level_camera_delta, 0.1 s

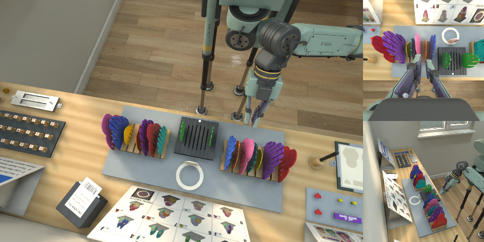R 179 615 253, -11 88 -47, -98 -1 21, 10. Camera 1650, -5 92 38, 100 6 0

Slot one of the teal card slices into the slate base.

R524517486503500499500
